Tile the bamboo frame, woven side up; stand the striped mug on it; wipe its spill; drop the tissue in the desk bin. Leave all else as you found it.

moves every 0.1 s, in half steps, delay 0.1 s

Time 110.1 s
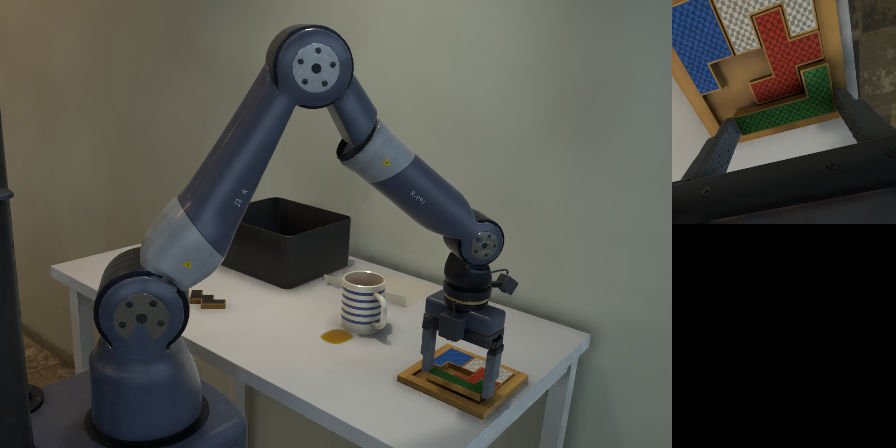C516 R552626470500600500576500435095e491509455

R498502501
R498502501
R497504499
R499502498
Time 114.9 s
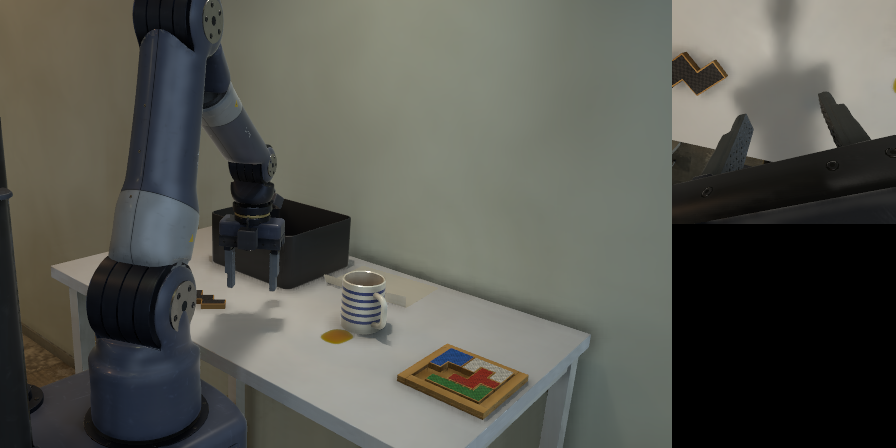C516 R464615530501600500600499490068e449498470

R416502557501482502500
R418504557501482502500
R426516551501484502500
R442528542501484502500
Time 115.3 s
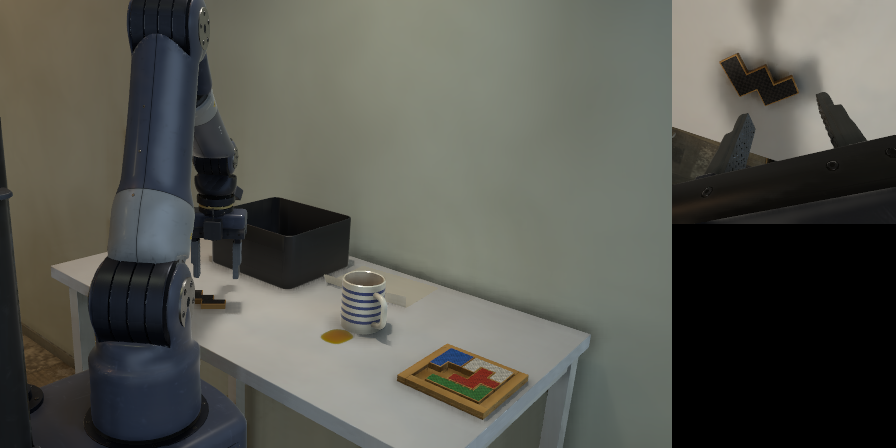C516 R446616542500600500600500503064e443500478

R464536528501486502500
R484536513501490502500
R495522504500494500500
hold
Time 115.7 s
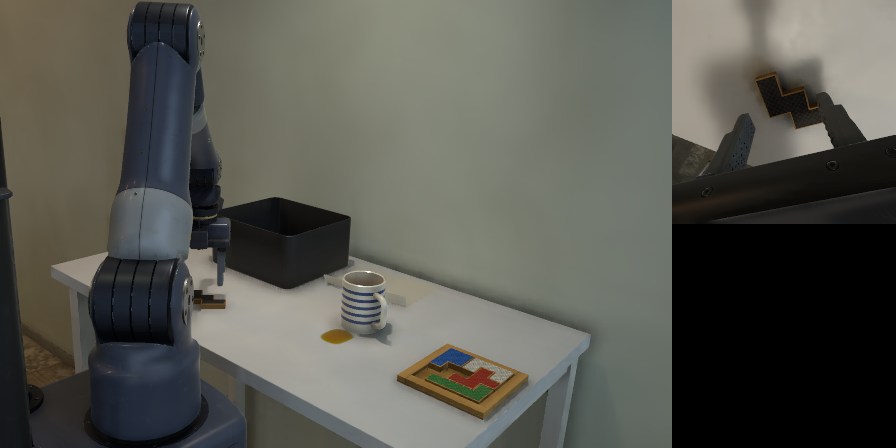C516 R439623548500600500599500512064e440505487

R501500497
hold
hold
hold
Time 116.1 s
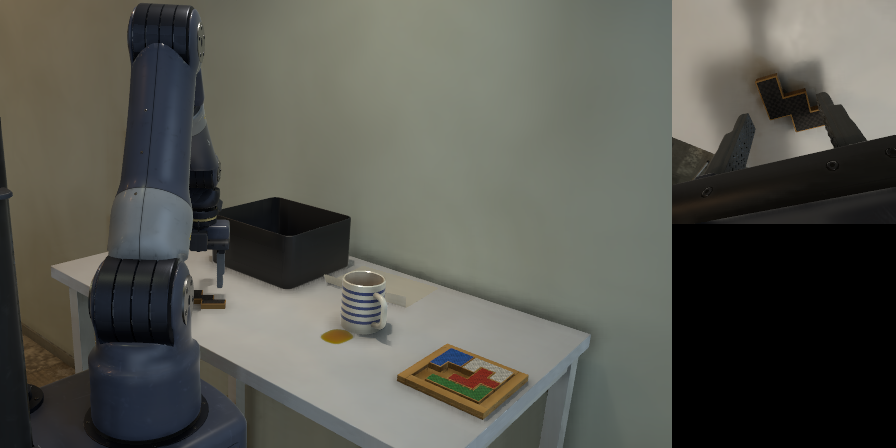C516 R439624548500600500599500513064e440505488

hold
R503498497
hold
hold
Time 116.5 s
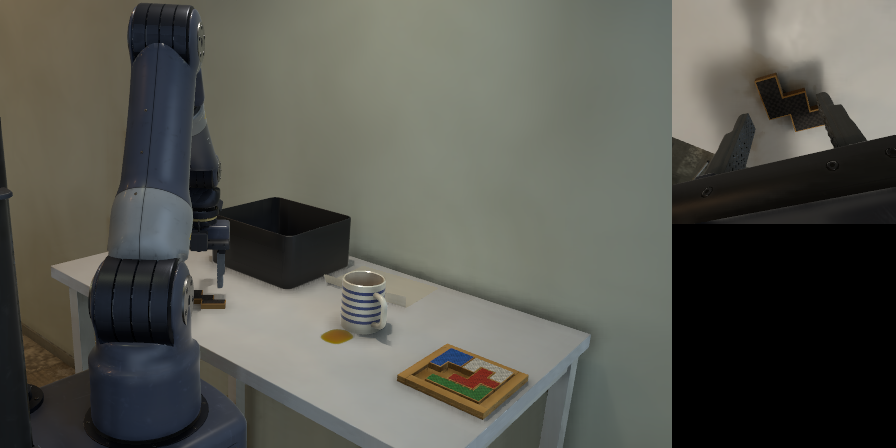C516 R439624548500600500599500513064e440505488

hold
R504510498
R506520498
R503526497
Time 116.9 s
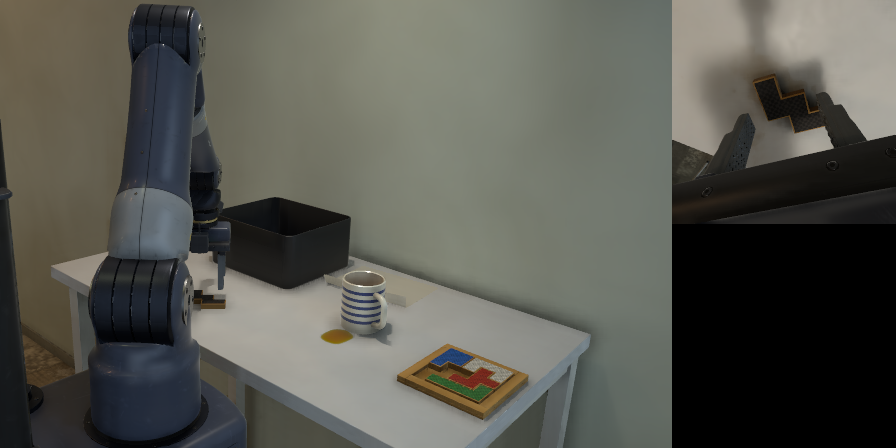C516 R439625548500600500599500513064e440505488

R501524497503502501500
R501514497
hold
hold
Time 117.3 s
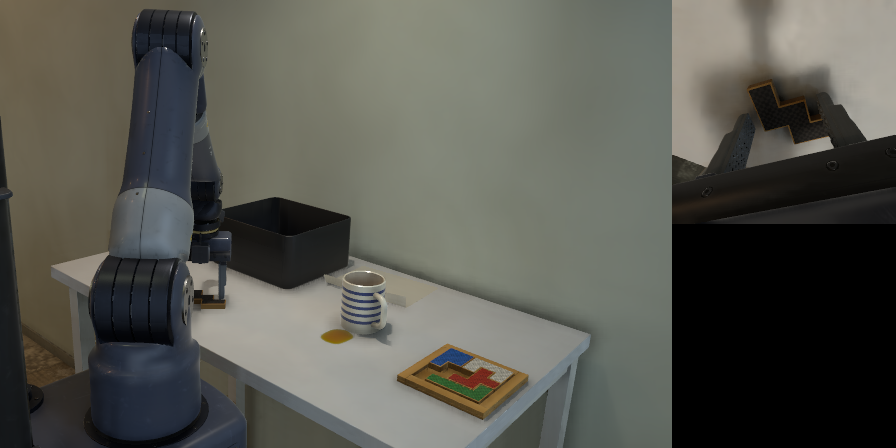C516 R439629547500600501599500512064e440507491

R501500497500500500496
hold
R501498497500500500496
hold
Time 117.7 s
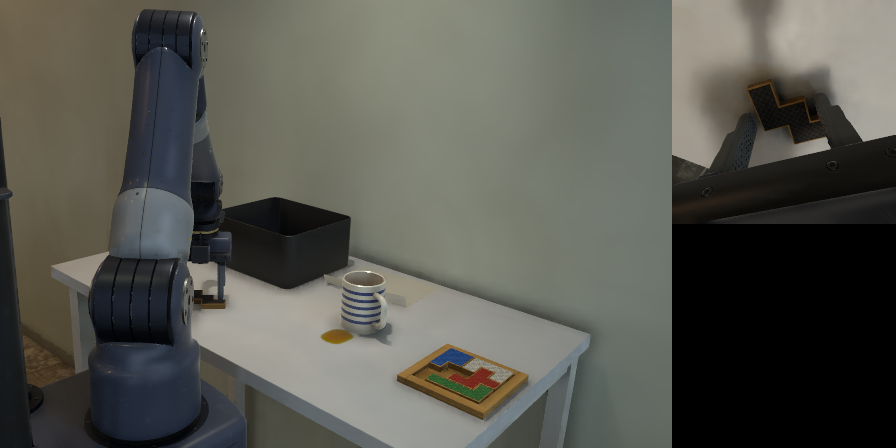C516 R439629547500600501599500512056e440507491

R502498499500500500496
hold
R501500497500500500496
hold
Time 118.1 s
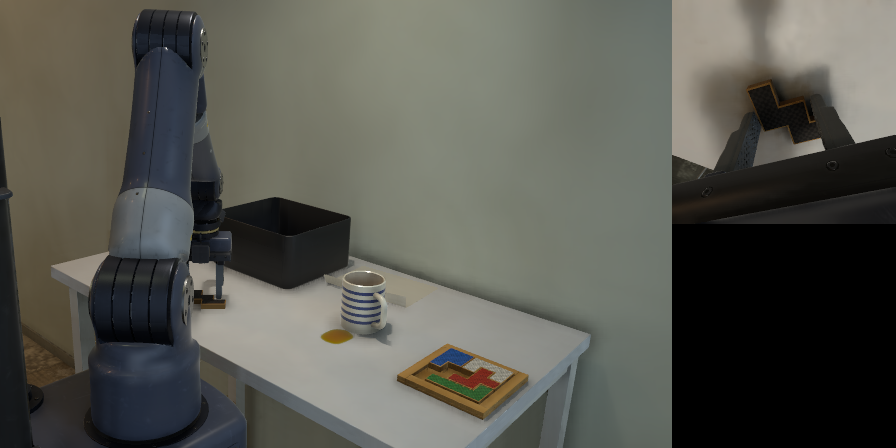C516 R440629547500600500599500512048e440507491

R499498498500500500496
hold
hold
hold
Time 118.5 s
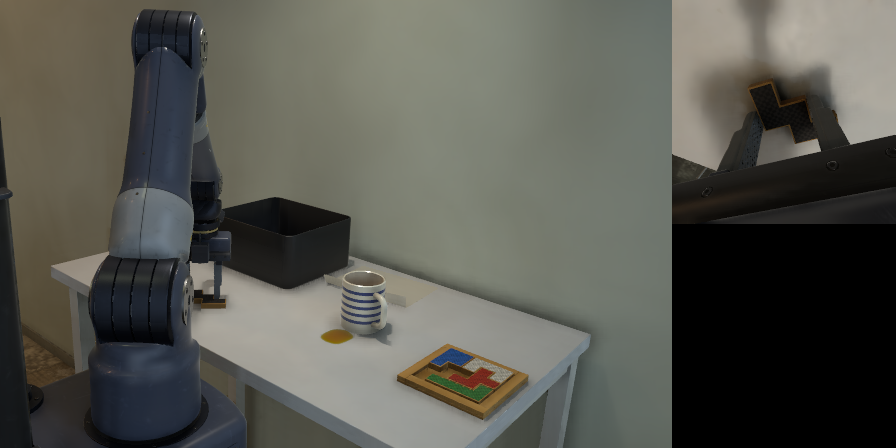C516 R439629547500600500599500512047e440507491

R502486499500500500496
R503472497500502500500
R513462486500510500500
R526460474500520500500
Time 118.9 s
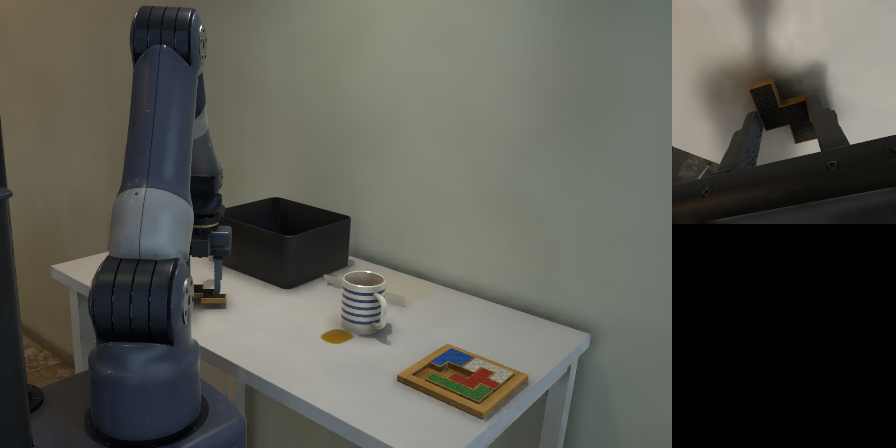C516 R440625547500600500599500510047e440506489

R537466460500528500500
R546478450500534500500
R552490443500536500500
R555496444500536500500
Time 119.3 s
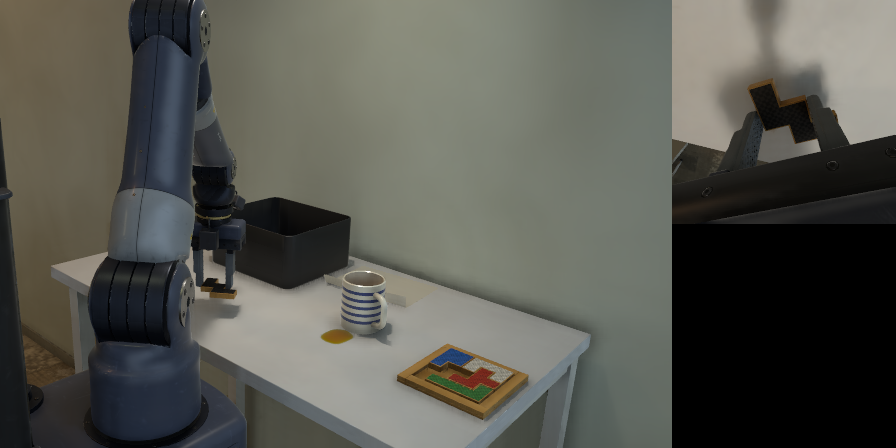C516 R448619538500600501599500488047e443501480

R555498444500536500500
R554498442499538498500
R554498442499536498500
R554498442499536498500
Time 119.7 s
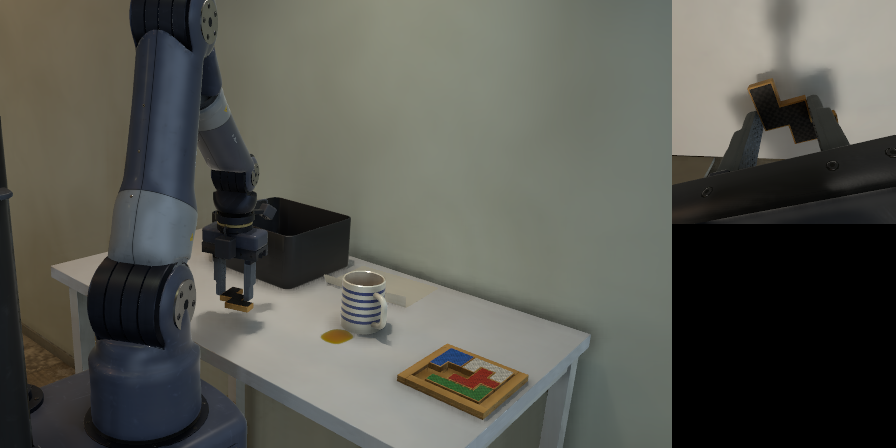C516 R460619526500600501592500461047e447498471

R552498443500536500500
R552498443500536500500
R554498442499536498500
R554500442499536498500
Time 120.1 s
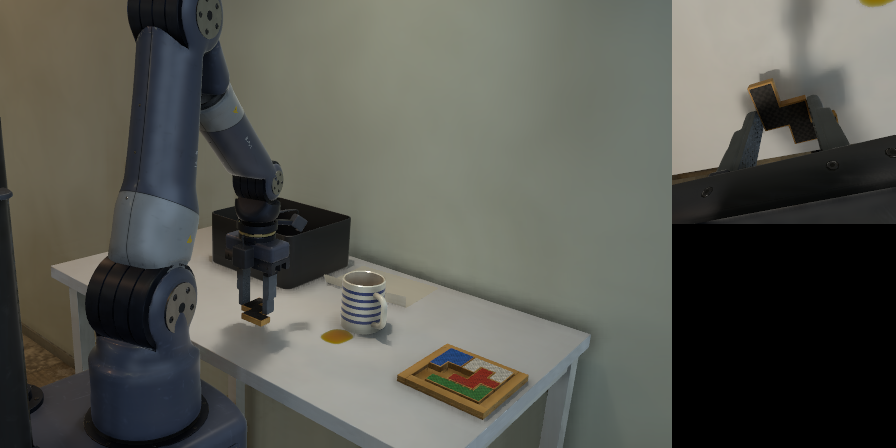C516 R471619514500600501578501437047e449496464

R553498445500536500500
R553498445498536501500
R555498444497536499500
R555498444499536498500
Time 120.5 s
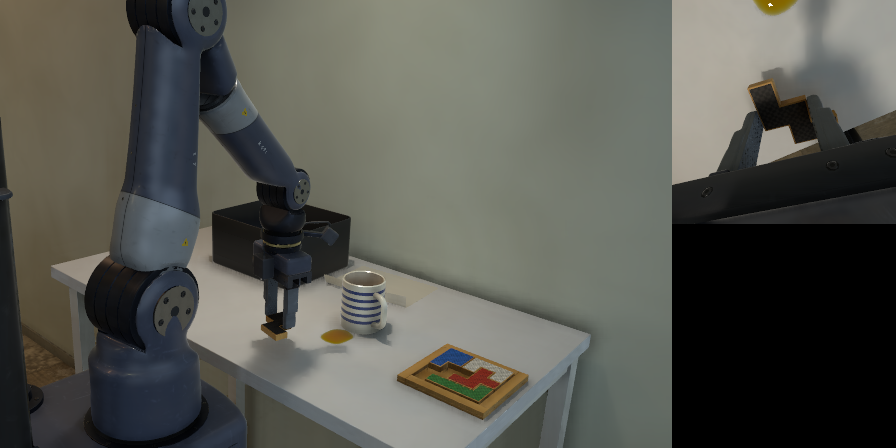C516 R483619501500600501558501418047e451495458

R558500447499536498500
R561500455499536498500
R566500461499536498500
R568500465498536501500
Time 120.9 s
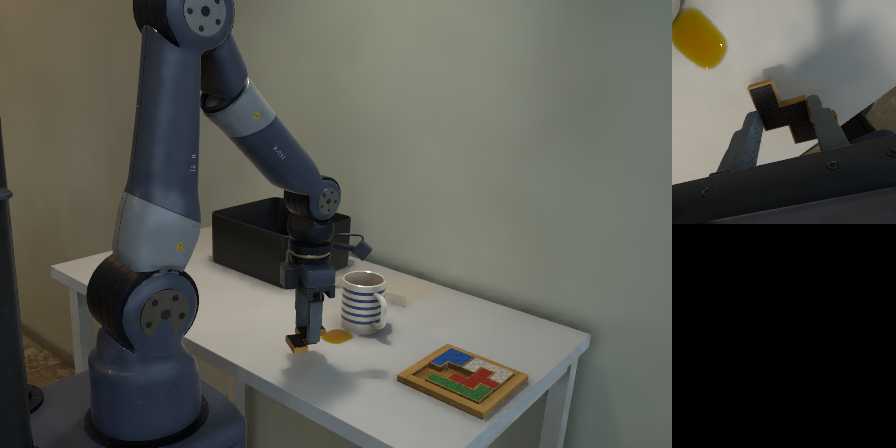C516 R495619491500600501534501406047e453495455

R573500471498536501500
R576500481499536498500
R577500487499536498500
R576500489499538498500
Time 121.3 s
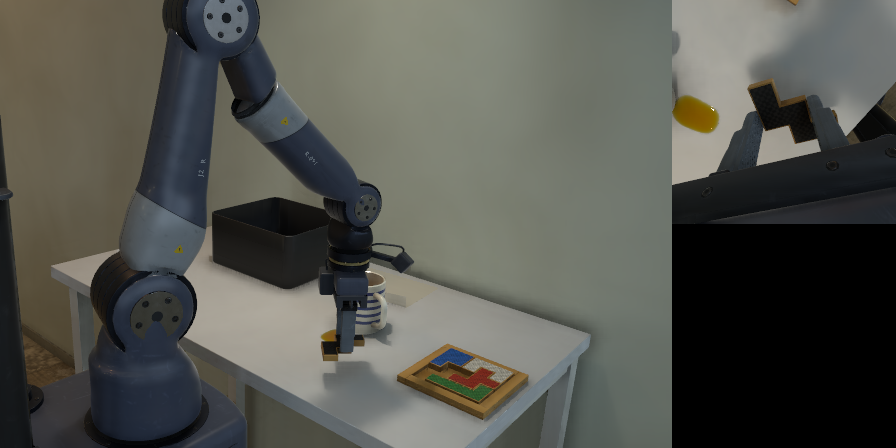C516 R511619485500600500507500400047e461497456

R577500491499536498500
R578500495500536500500
R576498496500536500500
R576498496499536498500
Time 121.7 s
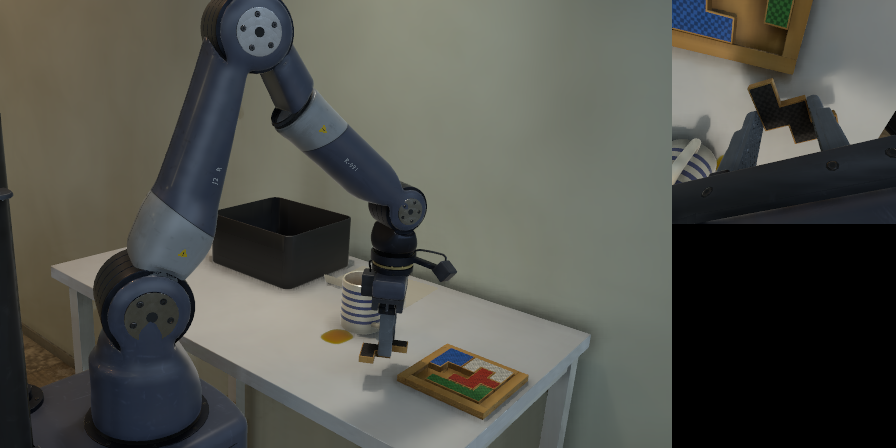C516 R528619484500600500479500402047e472500458

R576502494499536498500
R576506494500536500500
R569510494502536499500
R559514495501536497500
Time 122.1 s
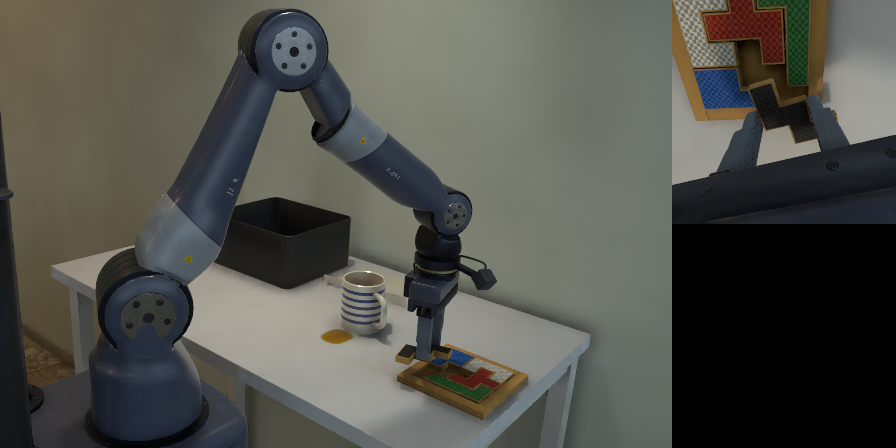C516 R544620482500600500453500412047e483505460

R538520497499532498500
R516522497500524500500
R504514498500514500500
hold
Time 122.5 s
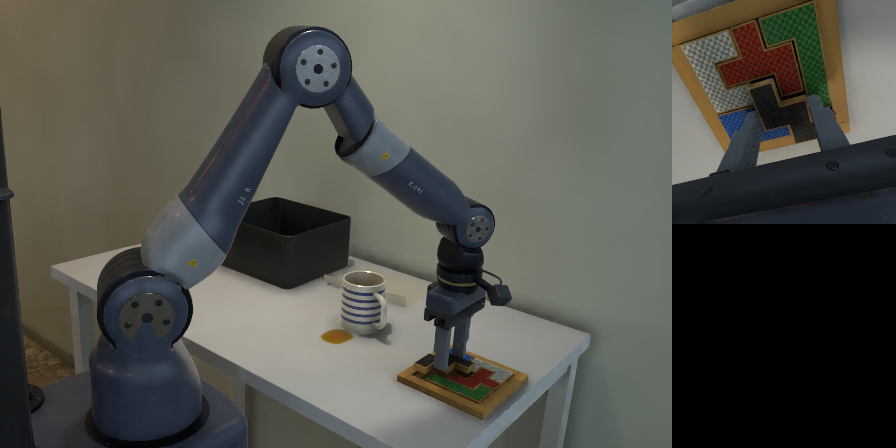C516 R551624482500600500436500423047e490510461

hold
hold
hold
hold
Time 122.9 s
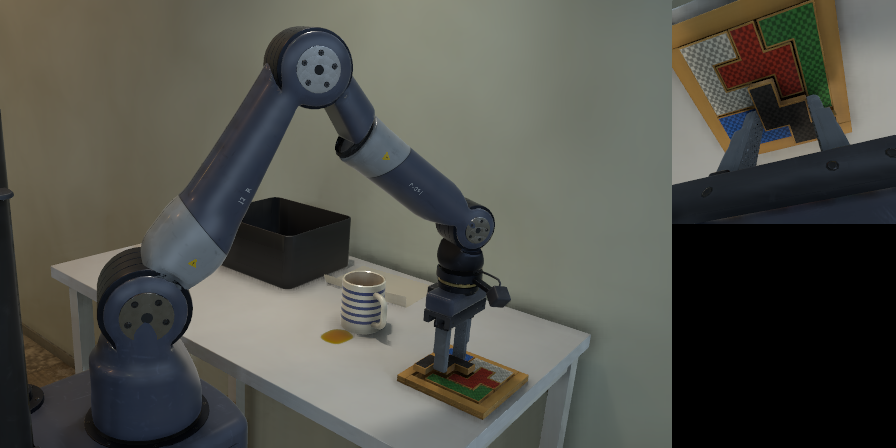C516 R551624482500600499435500424047e491510461

R496500502
hold
hold
R499498498
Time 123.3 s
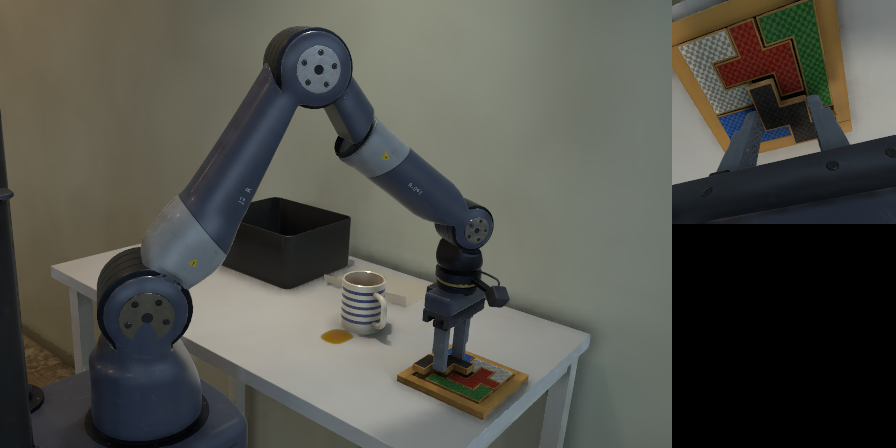C516 R551624482500600499435500424047e491510461

hold
hold
R499500498
R499502498
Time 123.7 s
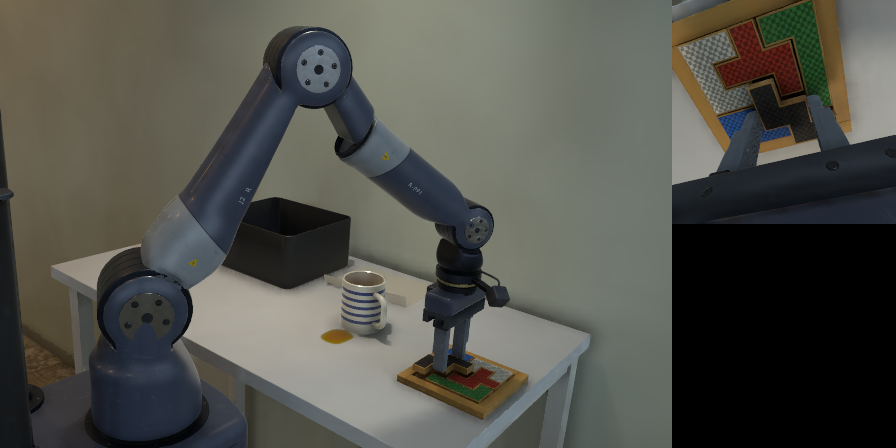C516 R551624482500600499435500424047e490510461

R499504498
hold
R499502498
R499500498
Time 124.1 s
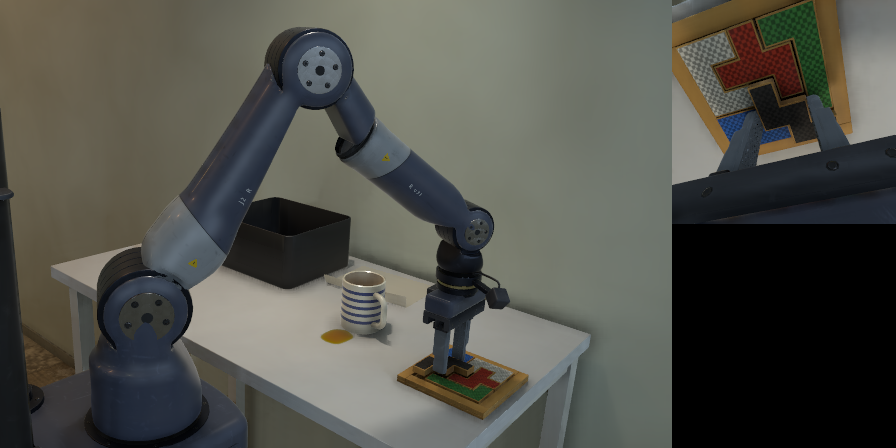C516 R551625482500600499435500424047e491510461

hold
hold
hold
hold
